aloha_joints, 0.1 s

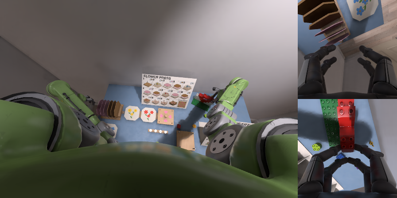R joints 38 36 1 51 147 106 134, 499 -524 879, 1 0 -100, 90 -43 1, 25, tips 18 -19 146, 18 21 146, -18 6 141, -18 -5 141. L joints 53 -28 64 75 58 -145 -21, 290 474 991, -1 0 -100, -89 45 0, 58, tips 19 37 146, 18 -37 147, -18 -37 147, -18 37 146. Torso joints 842. Base. Camera 90 8 1667, 42 4 -91, 11 -99 0
[0.918, -0.486, 1.121, 1.307, 1.011, -2.538, -0.370, 0.46, 0.019, 0.037, 0.146, 0.018, -0.037, 0.147, -0.018, -0.037, 0.147, -0.018, 0.037, 0.146, 0.664, 0.620, 0.022, 0.884, 2.564, 1.842, 2.343, 0.20, 0.018, -0.019, 0.146, 0.018, 0.021, 0.146, -0.018, 0.006, 0.141, -0.018, -0.005, 0.141, 0.842, 0.000, 0.000, 0.000]

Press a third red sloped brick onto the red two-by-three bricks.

[0.914, -0.487, 1.125, 1.306, 1.012, -2.541, -0.364, 0.46, 0.019, 0.037, 0.146, 0.018, -0.037, 0.147, -0.018, -0.037, 0.147, -0.018, 0.037, 0.146, 0.661, 0.632, 0.007, 0.863, 2.573, 1.813, 2.362, 0.08, 0.018, 0.002, 0.137, 0.018, -0.010, 0.133, -0.018, -0.009, 0.133, -0.018, 0.010, 0.133, 0.842, 0.000, 0.000, 0.000]
